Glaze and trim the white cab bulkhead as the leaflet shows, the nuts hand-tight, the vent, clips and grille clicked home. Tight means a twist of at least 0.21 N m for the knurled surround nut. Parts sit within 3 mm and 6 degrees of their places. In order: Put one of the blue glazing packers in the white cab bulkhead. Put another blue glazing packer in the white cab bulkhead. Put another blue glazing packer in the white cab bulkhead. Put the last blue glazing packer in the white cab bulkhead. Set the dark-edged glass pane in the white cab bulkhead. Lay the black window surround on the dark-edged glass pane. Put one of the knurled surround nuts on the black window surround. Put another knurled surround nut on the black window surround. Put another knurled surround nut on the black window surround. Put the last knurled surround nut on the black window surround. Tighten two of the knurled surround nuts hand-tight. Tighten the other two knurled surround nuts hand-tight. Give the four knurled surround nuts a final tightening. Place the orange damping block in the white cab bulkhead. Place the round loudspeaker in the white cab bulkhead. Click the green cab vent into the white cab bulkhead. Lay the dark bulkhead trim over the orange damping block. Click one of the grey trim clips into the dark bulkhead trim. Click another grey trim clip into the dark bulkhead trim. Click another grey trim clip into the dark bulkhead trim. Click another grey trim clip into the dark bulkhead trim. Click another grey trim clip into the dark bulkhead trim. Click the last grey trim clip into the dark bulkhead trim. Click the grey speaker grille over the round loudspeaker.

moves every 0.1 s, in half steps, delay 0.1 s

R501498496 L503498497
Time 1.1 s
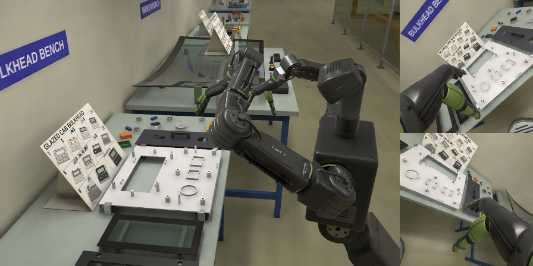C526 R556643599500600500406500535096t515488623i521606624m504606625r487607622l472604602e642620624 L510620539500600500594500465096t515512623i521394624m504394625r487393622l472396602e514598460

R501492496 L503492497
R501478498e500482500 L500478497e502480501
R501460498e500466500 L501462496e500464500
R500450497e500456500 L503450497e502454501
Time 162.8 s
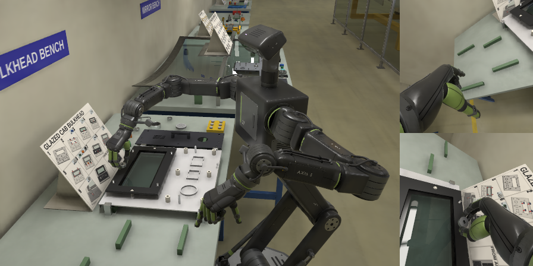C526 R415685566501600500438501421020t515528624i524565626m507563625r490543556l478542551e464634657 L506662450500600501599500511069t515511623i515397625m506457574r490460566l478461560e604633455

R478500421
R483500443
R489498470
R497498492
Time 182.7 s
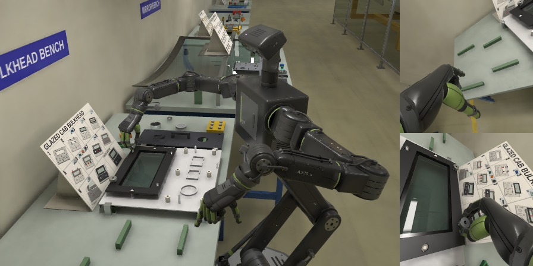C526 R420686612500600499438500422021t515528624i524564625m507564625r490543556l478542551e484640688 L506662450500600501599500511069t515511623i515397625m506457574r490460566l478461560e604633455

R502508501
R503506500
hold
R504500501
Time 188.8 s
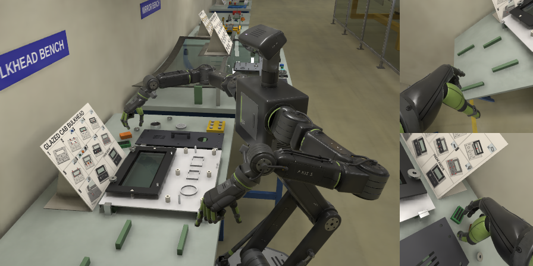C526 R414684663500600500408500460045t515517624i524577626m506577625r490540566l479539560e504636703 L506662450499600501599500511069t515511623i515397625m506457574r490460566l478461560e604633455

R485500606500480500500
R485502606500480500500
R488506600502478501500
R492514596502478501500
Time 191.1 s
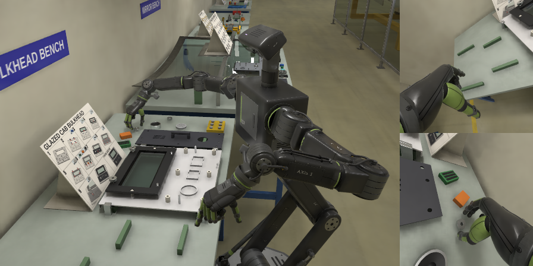C526 R409703699500600500420500440045t515517624i524577626m506577625r490540566l479539560e497643698 L506662450499600501599500511069t515511623i515397625m506457574r490460566l478461560e603633455

R501516498
R501508498
hold
hold
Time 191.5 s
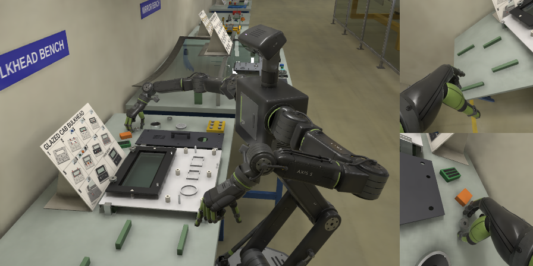C526 R409707699500600500420500440045t515517624i524577626m506577625r490540566l479539560e497644698 L506662450499600501599500511069t515511623i515397625m506457574r490460566l478461560e603633455

hold
Rt500512500i500487500m500488500
hold
Rt500512500i500486500m500487500
Rt500509500m500494500
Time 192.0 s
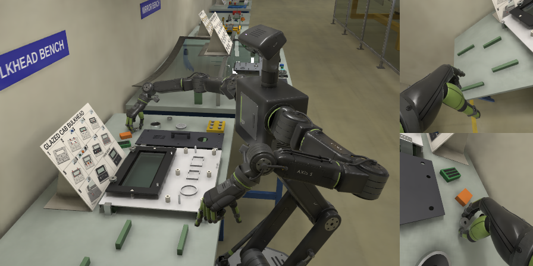C526 R409707699500600500420500440025t515526624i524566626m506567626r490540566l479539560e497644698 L506662450499600501599500511069t515511623i515397625m506457574r490460566l478461560e603633455

Rt500502499i499498499m500499499
Rt501509497i499496498m500497498r500500499l500501498
Rt502515495i498493497m500493497r500500497l501500497
Rt502517495i499492497m500492497l501500497
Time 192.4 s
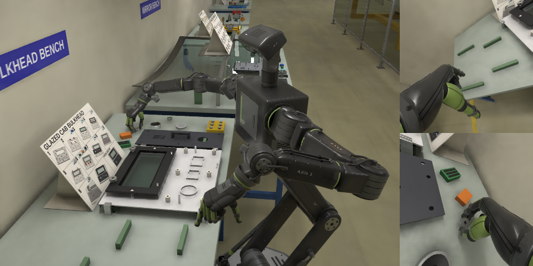C526 R409707699500600500420500440022t515527624i524564626m506565625r490540565l479539558e497644698 L506662450499600501599500511069t515511623i515397625m506457574r490460566l478461560e603633455

Rt502517495i499490497m499491496r500500497l501500497
Rr500500497
Rl500500498
Rm500492497r500500497l500500498
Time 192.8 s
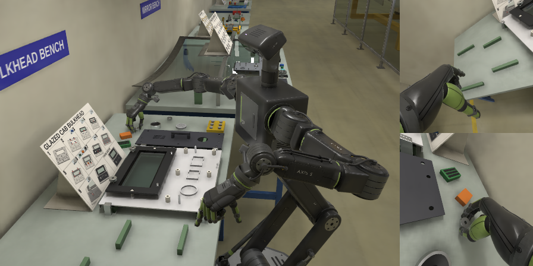C526 R409707699500600500420500440021t515528624i524563625m506564625r490540561l479539555e497644698 L506662450499600501599500511069t515511623i515397625m506457574r490460566l478461560e603633455

R501496498
R501492498r500501497l500501498
R503476500
R501456498
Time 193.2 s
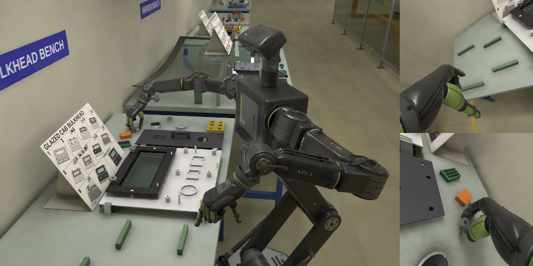C526 R409706699500600500420500440021t515528624i525563625m506564625r490540558l479540553e497644698 L506662450500600501599500511069t515511623i515397625m506457574r490460566l478461560e603633455

R502434494r500501499l500501499
R505412491
R511412472500498500500
R517428441500494500500r499501499l500501499
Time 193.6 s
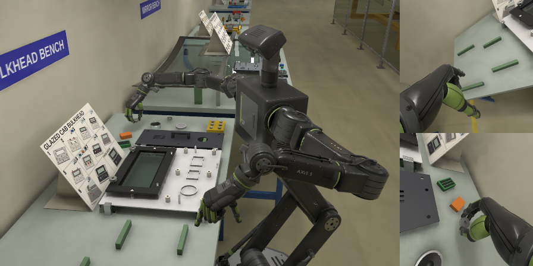C526 R410690697500600500420500440021t515528624i525563625m506564625r490541557l478541551e500640700 L506662450500600501599500511069t515511623i515397625m506457574r490460566l478461560e603633455

R522458416500492500500
R528482406500490500500
R532496401498490499500
R532498398498490499500
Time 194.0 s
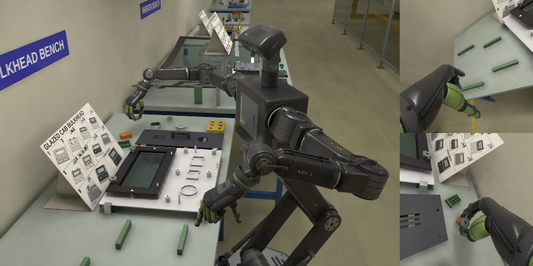C526 R415683679500600501424500435020t515528624i525563625m506564625r490542556l478542551e505635704 L506662450500600501599500511069t515511623i515397625m506457574r490460566l478461560e603633455

R528498400499490502500
R529498399499490502500
R531498400498490499500
R534500400498490499500
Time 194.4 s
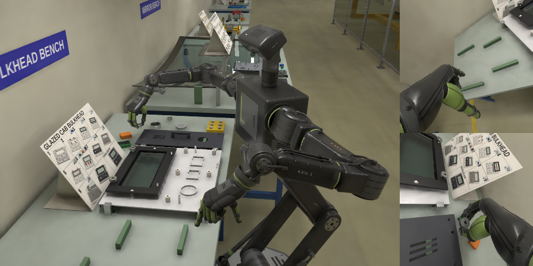C526 R421683656500600500429500429020t515528624i525563625m506564625r490542556l478542551e506635704 L506662450500600501599500511069t515511623i515397625m506457574r490460566l478461560e603633455

R534498400500490500500e479504490
R531496400500490500500e473508485
R529494401499490502500
R534498400498490499500
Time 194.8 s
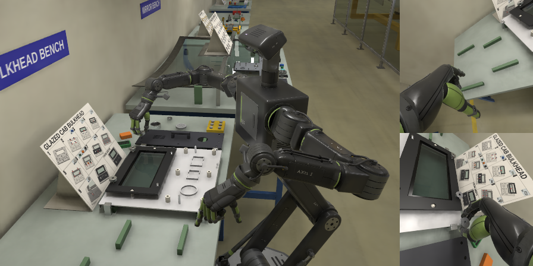C526 R428683634500600500435500424020t515528624i525563625m506564625r490542556l478542551e502636702 L506662450499600501599500511069t515511623i515397625m506457574r490460566l478461560e603633455

R534498400498490499500
R531498400500490500500
R531498400500490500500
R530498397499490502500
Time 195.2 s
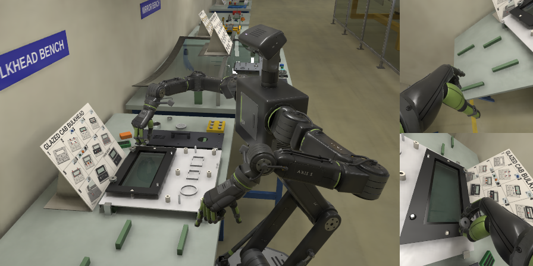C526 R435683612500600500441500420020t515528624i525563625m506564625r490542556l478542551e492642695 L506662450500600501599500511069t515511623i515397625m506457574r490460566l478461560e604633455

R529500399499490502500
R529500399500490500500e446518437
R531498400500490500500
R531496400500490500500
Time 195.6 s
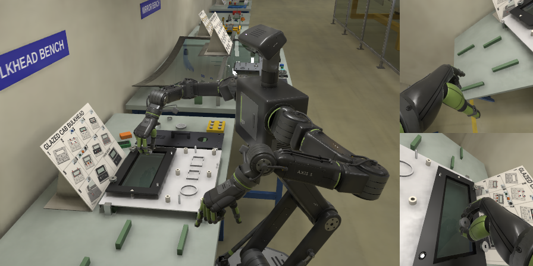C526 R441683589500600500447500415020t515528624i525563625m506564625r490542556l478542551e481647682 L506662450500600501599500511069t515511623i515397625m506457574r490460566l478461560e604633455

R532498401500490500500
R532498398499490502500
R531498400497492500500i497490497m500493498r500501500
R529496401498492499500
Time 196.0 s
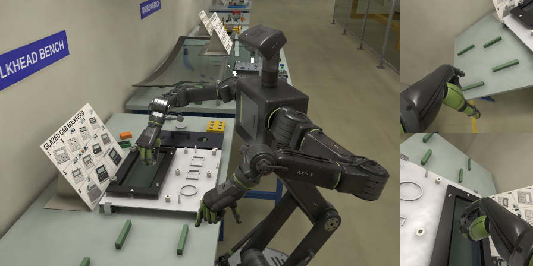C526 R448683566500600500453500412020t515528624i525563625m506564625r490542556l478542551e470651664 L506662450500600501599500511069t515511623i515397625m506457574r490460566l478461560e603633455

R528494406499490502500
R527496413499490502500e481496415
R520502433499494502500
R514512462500496500500
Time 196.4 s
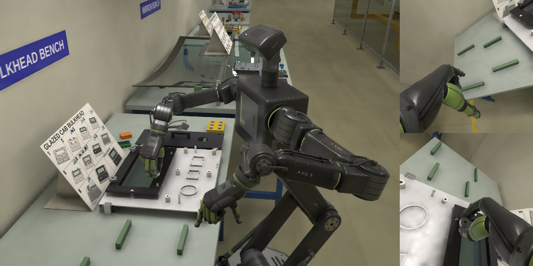C526 R453683546500600500459500409021t515528624i523563625m506565625r490543556l478542551e465652645 L506662450499600501599500511069t515511623i515397625m506457574r490460566l478461560e604633455

R509516487
hold
hold
R500498503
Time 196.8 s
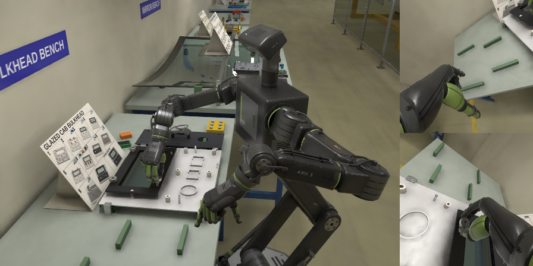C526 R455685542500600500461500408021t515528624i523563625m506565625r490543556l478542551e464653640 L506662450500600501599500511069t515511623i515397625m506457574r490460566l478461560e604633455

hold
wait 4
R502498504
R502498507
hold
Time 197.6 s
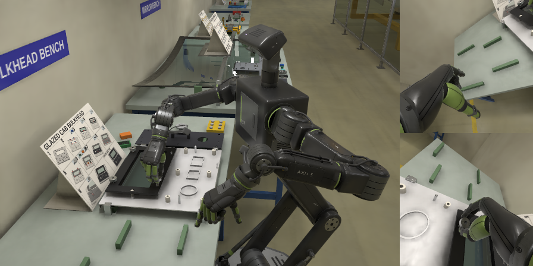C526 R454685542500600500461500408021t515528624i523563625m506565625r490543556l478542551e464653640 L506662450499600501599500511069t515511623i515397625m506457574r490460566l478461560e604633455

hold
hold
R500498503
R500500506
R500502506
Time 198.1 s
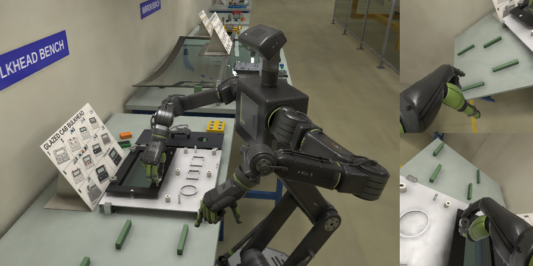C526 R454685543500600500461500408021t515528624i523563625m506565625r490543556l478542551e464653640 L506662450499600501599500511069t515511623i515397625m506457574r490460566l478461560e604633455

R502504504
R500506503
R500506503
R500506503
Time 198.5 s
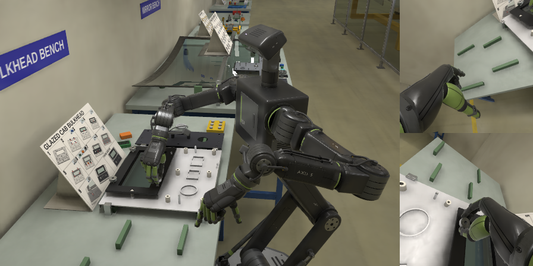C526 R454687543500600500461500408021t515528624i523563625m506565625r490543556l478542551e465654641 L506662450499600501599500511069t515511623i515397625m506457574r490460566l478461560e604633455

R502506504
R503504503
R503502500
R504502501
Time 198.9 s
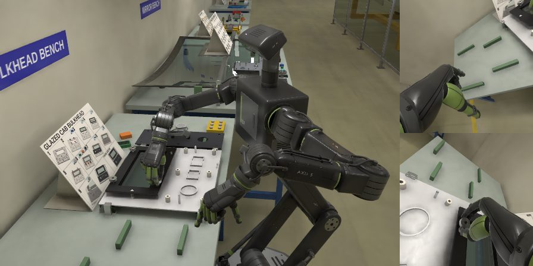C526 R454688544500600500461500408021t515528624i523563625m506565625r490543556l478542551e465655641 L506662450499600501599500511069t515511623i515397625m506457574r490460566l478461560e604633455

R505502504
R503502508
R501502508
R498502506
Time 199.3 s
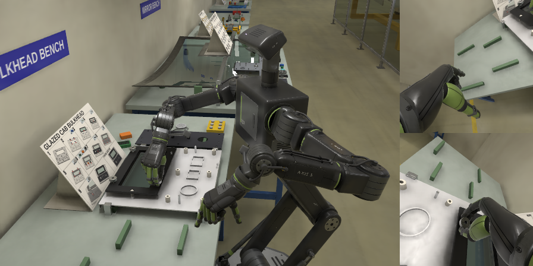C526 R455688544500600500461500408021t515529624i523564626m506565625r490543556l478542551e465655641 L506662450499600501599500511069t515511623i515397625m506457574r490460566l478461560e604633455

R496504505
R499504502
R502502501
R502500504
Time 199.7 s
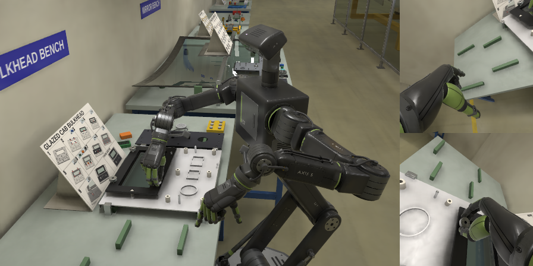C526 R454689543500600500461500408021t515529624i523564626m506565625r490543556l478542551e465655641 L506662450499600501599500511069t515511623i515397625m506457574r490460566l478461560e604633455

R502500507
R502502507t500516496i499489497m500491497
R502504507
R500506506
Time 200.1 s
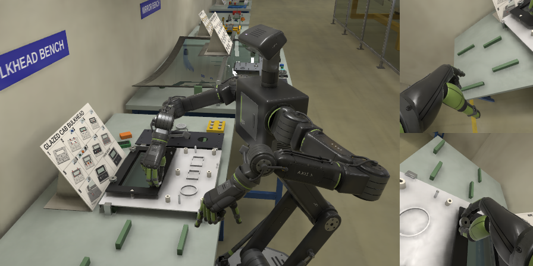C526 R454689543500600500461500408021t515529624i524564626m506565625r490543556l478542551e465656641 L506662450499600501599500511069t515511623i515397625m506457574r490460566l478461560e604633455

hold
R500498503500500500500
R502498504
hold
hold
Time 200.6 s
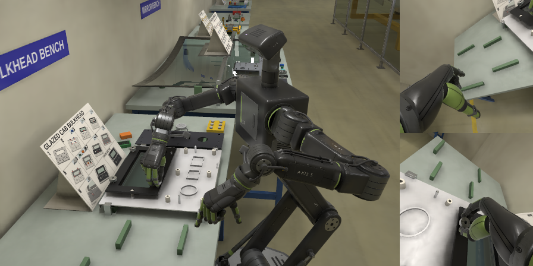C526 R454689543500600499461499408020t515529624i524564626m506565626r490543556l478542551e465656641 L506662450499600501599500511069t515511623i515397625m506457574r490460566l478461560e604633455

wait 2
R500500506500506500500
R502500507501542498500
R502502507503580500500t502516495
R500502506502600501500
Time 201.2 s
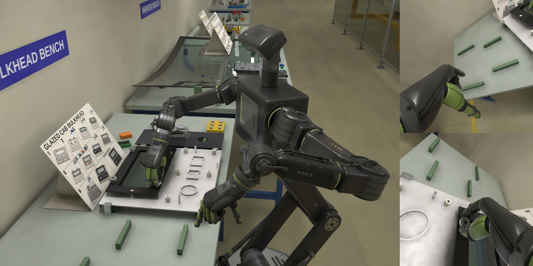C526 R454689543500600500449500414020t514529624i524564626m506566626r490543556l478542551e465656640 L506662450499600501599500511069t515511623i515397625m506457574r490460566l478461560e604633455

R500502506500604500500
R502502507500570500500
R502500507502528501500
hold
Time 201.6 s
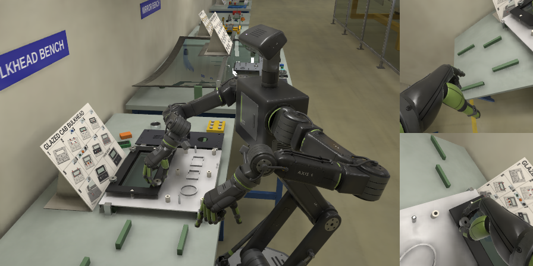C526 R454689543500600499407500462020t514529624i525564626m506565626r490543556l478542551e467660628 L506662450499600501599500511069t515511623i515397625m506457574r490460566l478461560e604633455

hold
R502496507
R500492506
R500490506t502515496i497488496
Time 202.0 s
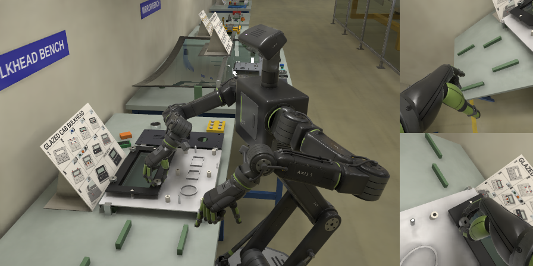C526 R454689543500600499407499464020t515529624i525564626m506565626r490543556l478542551e467660627 L506662450500600501599500511069t515511623i515397625m506457574r490460566l478461560e604633455

R500486506
hold
hold
hold
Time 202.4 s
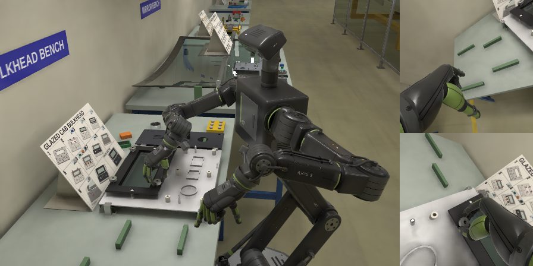C526 R454689543500600500407500464021t516529624i524564626m506565626r490543556l478542551e466660627 L506662450500600501599500511069t515511623i515397625m506457574r490460566l478461560e604633455

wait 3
R497488503
hold
R497490503
hold
R502492504
R500492506
R499492507
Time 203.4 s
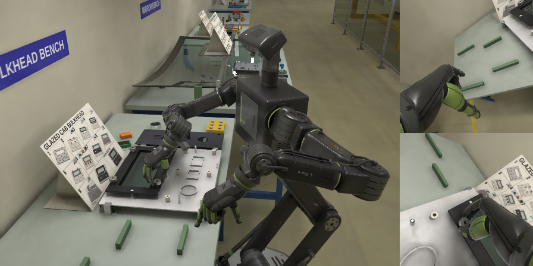C526 R454689543500600500407500464021t516529624i524564626m506565626r490543556l478542551e467660627 L506662450499600501599500511069t515511623i515397625m506457574r490460566l478461560e604633455

R498494506
R496494502
hold
R499494502
R502494501
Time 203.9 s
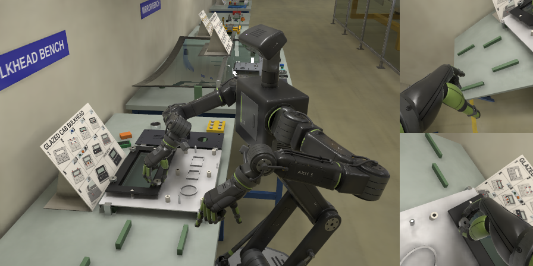C526 R454689543500600500407500464021t516528625i524563626m506564626r490543556l478542551e467660627 L506662450499600501599500511069t515511623i515397625m506457574r490460566l478461560e604633455

R502494504t500517495
R503496505
R500498506
R499500504
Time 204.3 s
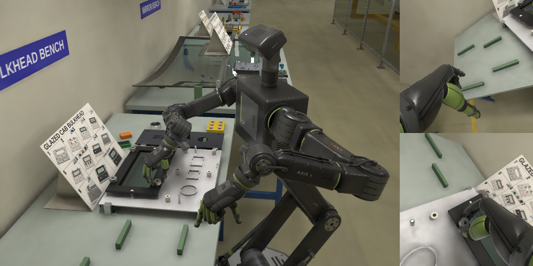C526 R454689543500600500407500464021t515528625i524564626m506564626r490543556l478542551e467660627 L506662450500600501599500511069t515511623i515397625m506457574r490460566l478461560e604633455

R499502504
hold
hold
R499502504501524498500e497488479
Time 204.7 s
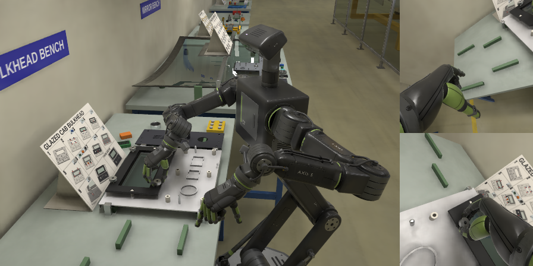C526 R454689543500600500407499464021t515528625i524563626m506564625r490543556l478542551e467660627 L506662450499600501599500511069t515511623i515397625m506457574r490460566l478461560e604633455

R500502503501546498500e494476461
R502502504500556500500e494468455
R502502504500552500500e497468455
R500502506502532501500
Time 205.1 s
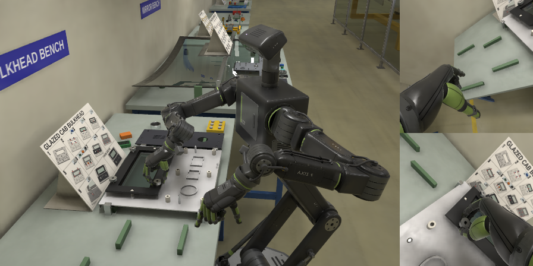C526 R454689543500600499400500496020t514528624i524563625m506564625r490543556l478542551e466656621 L506662450500600501599500511069t515511623i515397625m506457574r490460566l478461560e603633455

hold
R500502506500502500500i499491497
hold
R500498503
hold
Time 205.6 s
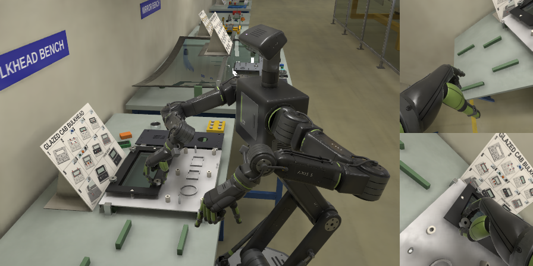C526 R454689543499600500400499505020t514528624i524562625m506564625r490543556l478542551e466654617 L506662450499600501599500511069t515511623i515397625m506457574r490460566l478461560e603633455

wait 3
Rt503517495
hold
hold
Rm500493497
Rt501508498i499496499m500497499
R500502506t500499500i500501500m500501500e497492500
Rt500498500i500502500m500502500e496488502
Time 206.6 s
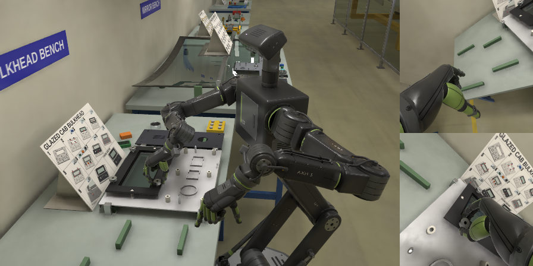C526 R454689543500600500400500505021t514527624i524562625m506564625r490543556l478542551e466653617 L506662450499600501599500511069t515511623i515397625m506457574r490460566l478461560e603633455

Rt500496500i500504500m500504500
Rt500490500i500513500m500511500r500499502l500499502
Rt501489500i500513500m500511500r500497504l500499503
Rt501494500i499509500r500498506l501498506
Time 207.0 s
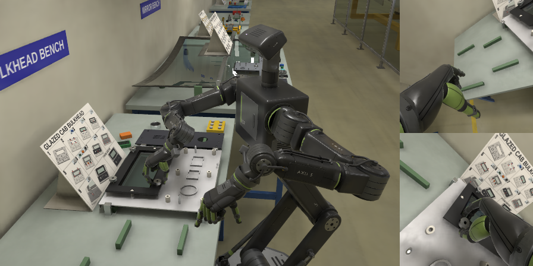C526 R454690544500600500400500506032t514522625i524568625m506569625r490542557l478542551e465652618 L506662450499600501599500511069t515511623i515397625m506457574r490460566l478461560e603633455

Rt501499500i499502500r500499503l501499504
Rr500500502l500500503
Rt500501500r500500502l500500502
hold
Rr500500502e498490496
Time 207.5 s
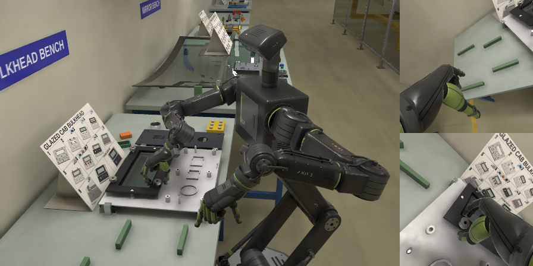C526 R454690543500600500400500505046t515516625i523577626m506577625r490540562l478540557e465652617 L506662450499600501599500511069t515511623i515397625m506457574r490460566l478461560e604633455

R502494501r500500502l501500501
R502490501r500500502e494478498
R502476504r500500502e490460499
R499456510l500499501e486440504
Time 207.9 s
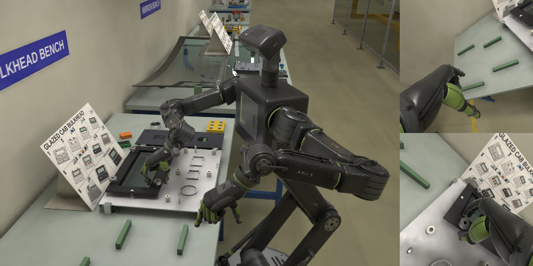C526 R454689543500600500400500505045t515516625i523577626m506577625r490540565l479540559e464649617 L506662450500600501599500511069t515511623i515397625m506457574r490460566l478461560e604633455

R495446530500498500500e483428525
R487446558501494498500e486446554
R480462578501488498500e489472586
R476482590500480500500e497488605
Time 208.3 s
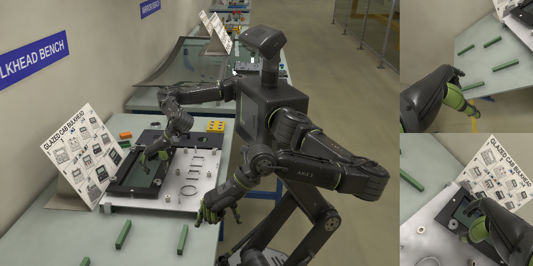C526 R452679549500600500400500503045t515516625i523577626m506577625r490540566l479539560e461636624 L506662450499600501599500511069t515511623i515397625m506457574r490460566l478461560e604633455

R473496596500478500500e506496616
R473500598498478499500e518498621
R475500600498480499500
R475500600500480500500
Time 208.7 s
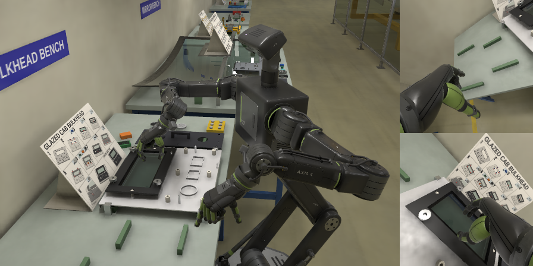C526 R446677570500600500401500488045t515516625i523577626m506577625r490540566l479539560e462635650 L506662450499600501599500511069t515511623i515397625m506457574r490460566l478461560e604633455

R472498600500480500500
R469498600500480500500
R471498601500480500500e566492601
R472498603500482500500e571486593
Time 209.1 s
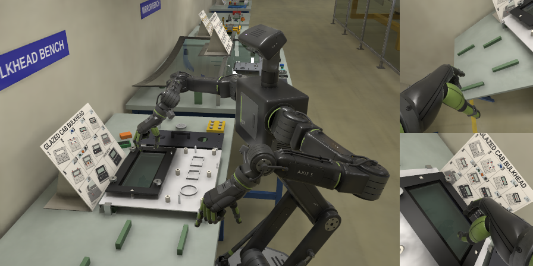C526 R440677591500600500404500473045t515516625i523577626m506577625r490540566l479539560e473635675 L506662450499600501599501511069t515511623i515397625m506457574r490460566l478461560e604633455

R471496601500482500500
R467498603500480500500
R468498602500480500500
R471498601500480500500
